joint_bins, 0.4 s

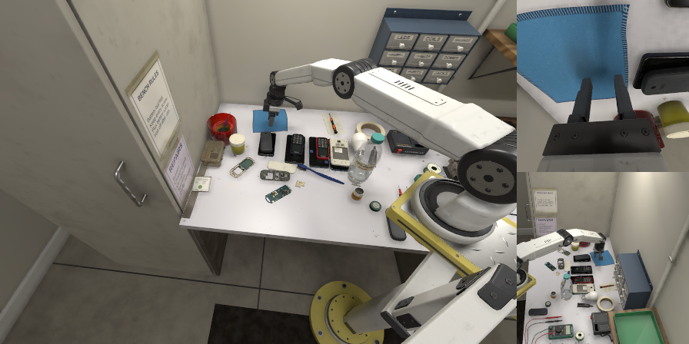R joints 10 89 34 8 55 -66, 738 -87 32, 8 10 -99, -79 62 0, 29. Camera 168 433 679, 48 -38 -79, -62 -78 0

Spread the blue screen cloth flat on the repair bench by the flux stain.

124 145 107 117 137 133 93
